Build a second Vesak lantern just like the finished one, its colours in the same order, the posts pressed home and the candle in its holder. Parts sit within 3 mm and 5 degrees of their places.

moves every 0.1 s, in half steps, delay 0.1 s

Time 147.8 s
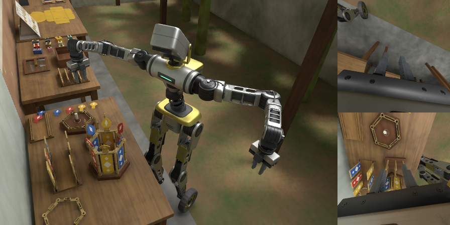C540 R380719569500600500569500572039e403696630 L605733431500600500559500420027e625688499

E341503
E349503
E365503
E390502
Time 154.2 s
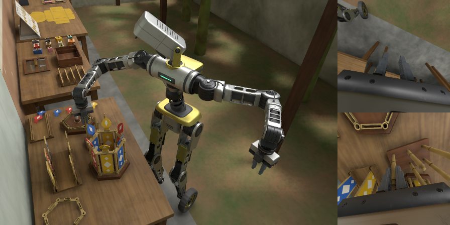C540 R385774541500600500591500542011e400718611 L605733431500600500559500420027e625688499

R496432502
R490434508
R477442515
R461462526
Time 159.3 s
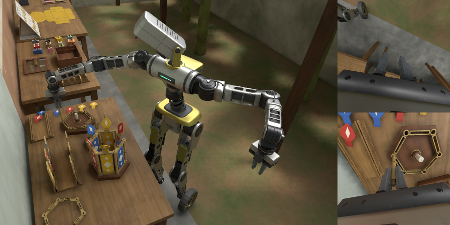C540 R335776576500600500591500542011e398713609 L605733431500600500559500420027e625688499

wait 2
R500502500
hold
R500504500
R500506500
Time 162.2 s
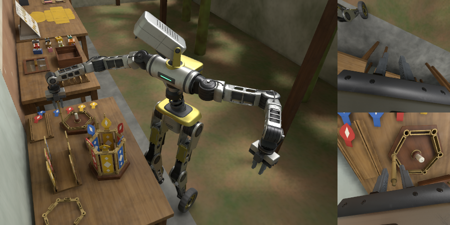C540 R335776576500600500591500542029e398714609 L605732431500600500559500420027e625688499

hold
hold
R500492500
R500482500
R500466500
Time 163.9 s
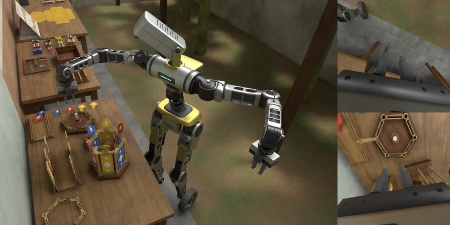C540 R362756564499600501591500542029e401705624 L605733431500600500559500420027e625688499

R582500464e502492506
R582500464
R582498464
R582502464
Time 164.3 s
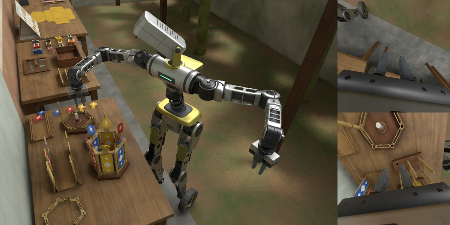C540 R379756557499600500591500542029e402704625 L605733431500600500559500420027e625688499

R580504464
R570510467
R555518475
R535526484
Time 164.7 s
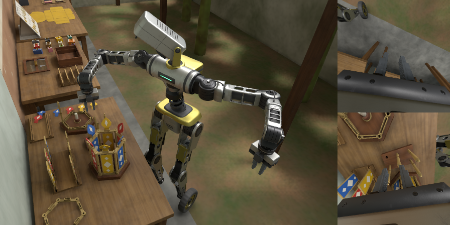C540 R395757550500600500591500542029e401707622 L605733431500600500559500420027e625688499

R518532491
R508526496
R502518500
hold
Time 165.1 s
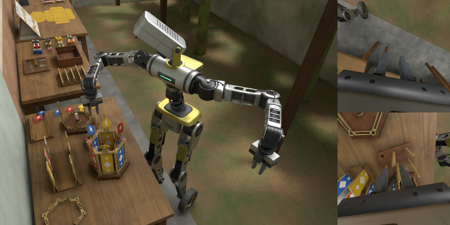C540 R398763548500600500591500542029e401711620 L605733431500600500559500420027e625688499

hold
hold
R500504500
R500510500
R500520502
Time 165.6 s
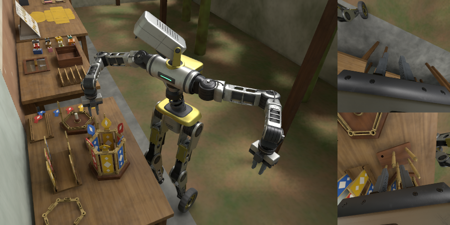C540 R398764548500600500591500542029e401711620 L605733431500600500559500420027e625688499

R500528502
R498536502
R498538500
R500540500
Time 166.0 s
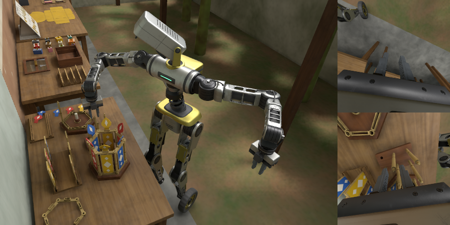C540 R398769548500600500591500542029e402712620 L605733431500600500559500420027e625688499

R500538500
R500534500
R500528500
R502522500
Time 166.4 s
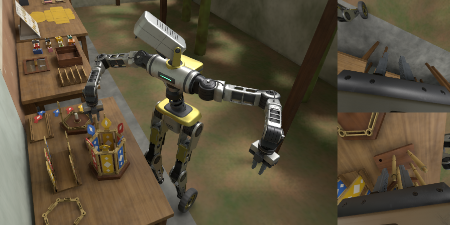C540 R398777548500600500591500542029e402715620 L605733431500600500559500420027e625688499

R500514500
hold
hold
hold
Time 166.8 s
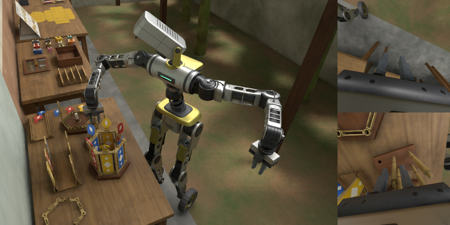C540 R398781548500600500591500542029e402716620 L605733431500600500559500420027e625688499

R500500500500500500471
hold
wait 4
R500496500
R500490500
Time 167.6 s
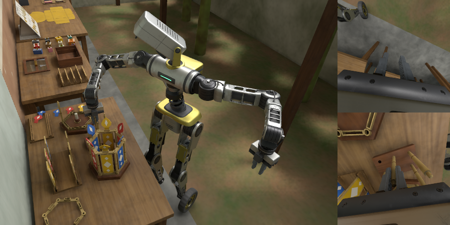C540 R398781548500600500591500542011e402716620 L605733431500600500559500420027e625688499

R500480500
R500472500
R500462500
R500452500
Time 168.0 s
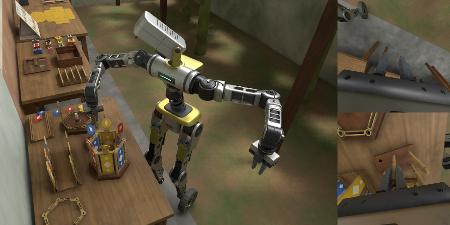C540 R398777548500600500591500542011e402715620 L605733431500600500559500420027e625688499

R500440500
R498432500
R492432508
R483438517
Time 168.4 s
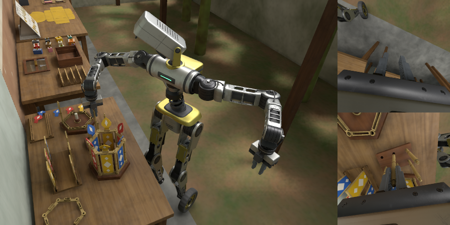C540 R398765548500600500591500542011e401711620 L605733431500600500559500420027e625688499

R466456530
R452474542
R441488551
R435496557
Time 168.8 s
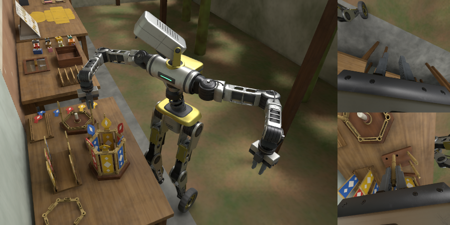C540 R392755554500600500591500542011e402705625 L605733431500600500559500420027e625688499

R433498559
R433500559
R433500559
R433500559
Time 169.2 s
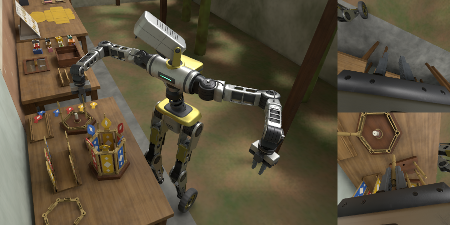C540 R378754567500600500591500542011e405697633 L605733431500600500559500420027e625688499

R433500559
R433500559
R433498559
R435498557
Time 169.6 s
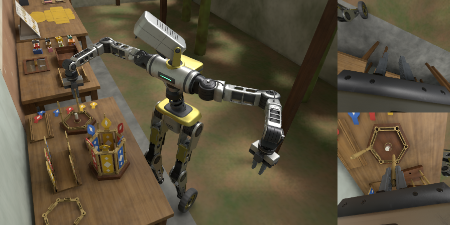C540 R363754579500600500591500542011e407693636 L605733431500600500559500420027e625688499

R435498557
R435500557
R442508549
R452518540
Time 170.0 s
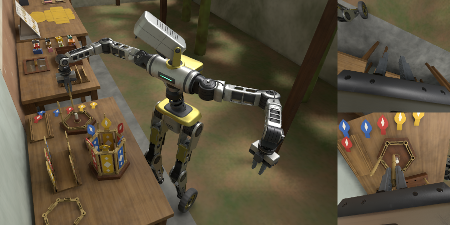C540 R349754591501600500591499542011e407695635 L605733431500600500559500420027e625688499

R467532528
R479542515
R490550508
R496550502
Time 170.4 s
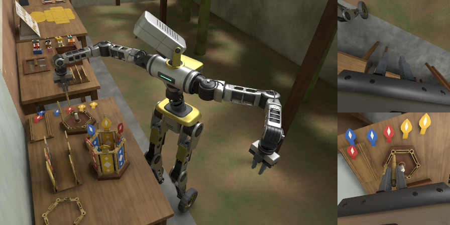C540 R342760598500600500591500542011e405699632 L605733431500600500559500420027e625688499

R500542500
R502532500
R502522500
R502516500
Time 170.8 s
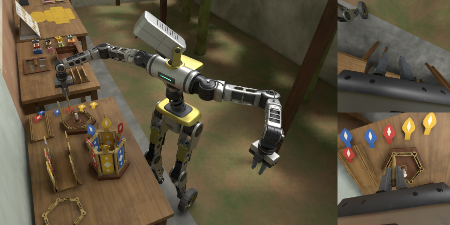C540 R341769598500600500591500542011e404702631 L605733431500600500559500420027e625688499

R500510498
R500506498
R500502500
hold
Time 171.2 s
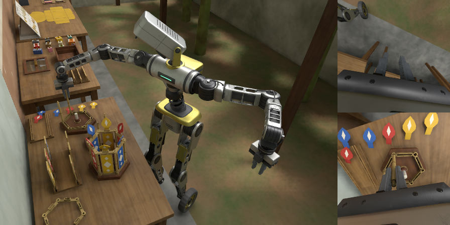C540 R341772598500600500591500542011e404703630 L605733431500600500559500420027e625688499

hold
R500500500
R500502502
R500504502
R500506500
R500508500
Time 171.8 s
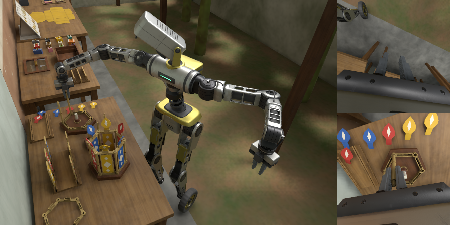C540 R341772598500600500591500542011e404703630 L605733431500600500559500420027e625688499

R500512500
R500512500
R500512500
R500512500
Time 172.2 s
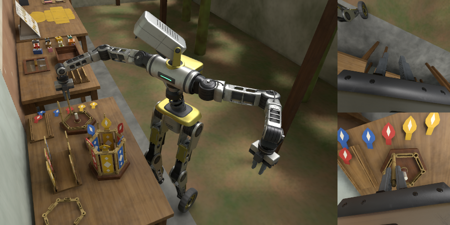C540 R341774598500600500591500542011e404704630 L605733431500600500559500420027e625688499

R502512500
R502510500
R500508500
R500510500
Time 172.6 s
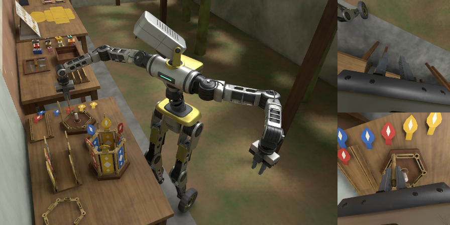C540 R342776598500600500591500542011e404704630 L605733431500600500559500420027e625688499

R500514500
R500516500
R500518500
hold
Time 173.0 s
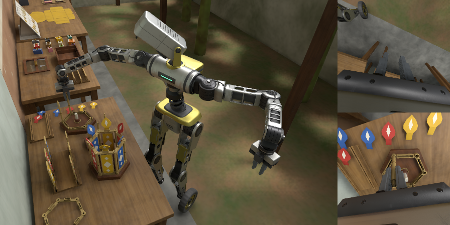C540 R341777598500600500591500542011e404705629 L606733431500600500559500420027e625688499

hold
R502516500
R502514500
R500510500
R500508500
R500504500
R502500500
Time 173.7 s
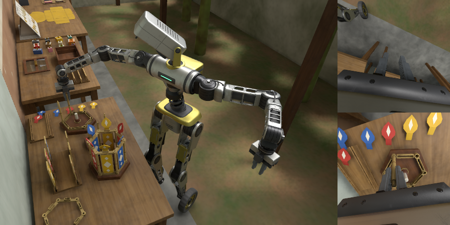C540 R341777598500600500591500542011e404705629 L605733431500600500559500420027e625688499

R502498500
hold
R500496500
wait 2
R500496500500500500518
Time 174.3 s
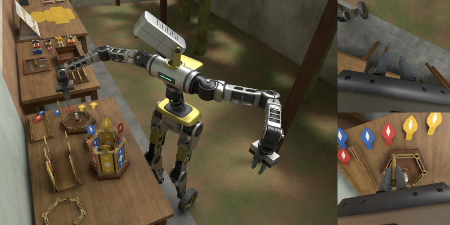C540 R341777598500600500591500542011e404705630 L605732431500600500559500420027e625688499

hold
hold
hold
hold
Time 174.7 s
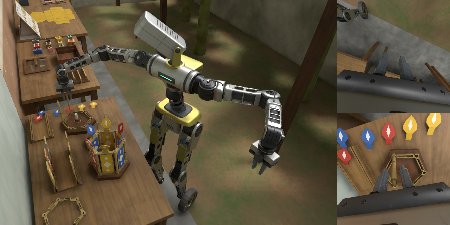C540 R341776598500600500591500542029e404704630 L605733431500600500559500420027e625688499

hold
R502494500
R500482500
R500464500
R500450500
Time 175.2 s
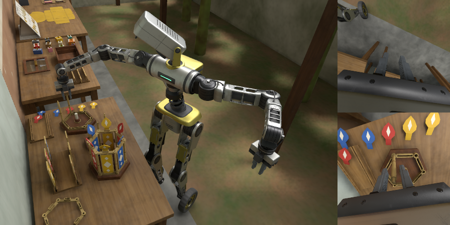C540 R342774598500600500591500542029e404704630 L605733431500600500559500420027e625688499

R502436500
R506432494
R521442487
R537458478
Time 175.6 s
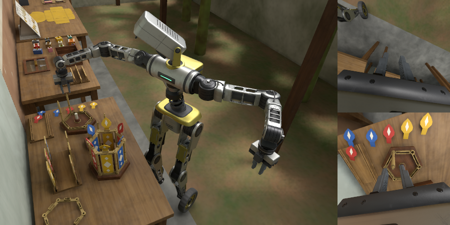C540 R343760597500600500591500542029e405699632 L605733431500600500559500420027e625688499

R556476467
R568490457
R576498454
R578500452e513482517
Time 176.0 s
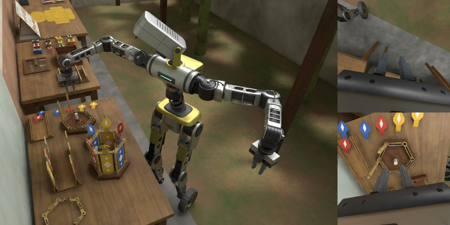C540 R355756590499600501591500542029e408692637 L605733431500600500559500420027e625688499

R578502452
R578500452
R576498452
R576500452
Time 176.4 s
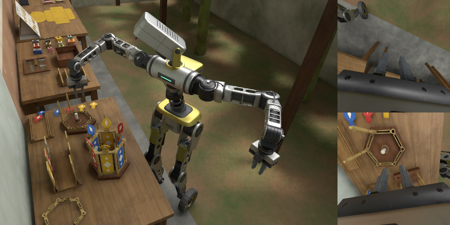C540 R372756580500600501591500542029e410689639 L605732431500600500559500420027e625689499

R578500452
R580500452
R580500452
R578500452
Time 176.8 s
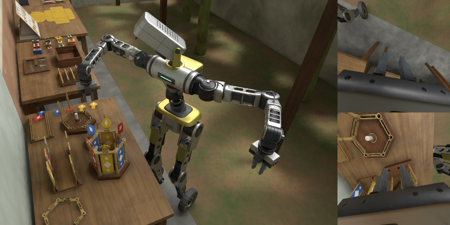C540 R389756570500600501591500542029e409691638 L605733431500600500559500420027e625689499

R578500452e481534473
R576502456
R566510459
R554522467e484540467
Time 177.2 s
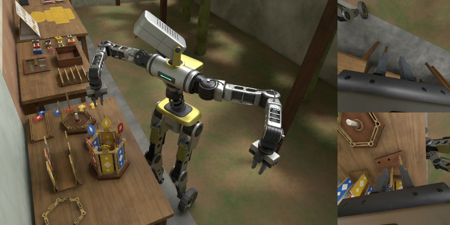C540 R405756560500600500591500542029e405698633 L605733431500600500559500420027e625687499

R535530478
R519532489
R508528496
R502518498
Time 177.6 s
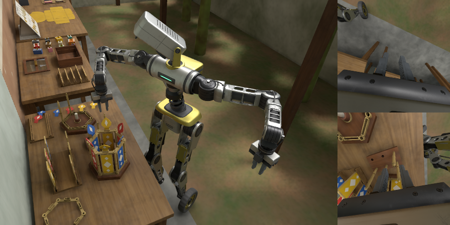C540 R411762556500600500591500542029e403705627 L605733431500600500559500420027e625688499

R500508500
hold
hold
hold
R500504500
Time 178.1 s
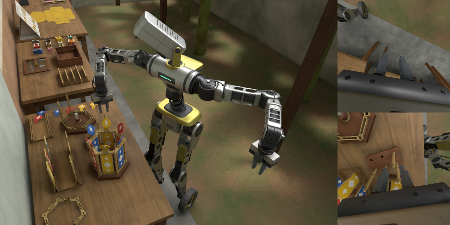C540 R412764556500600500591500542029e403706627 L605733431500600500559500420027e625688499

R500510500
R498520500
R498528502
R500534502
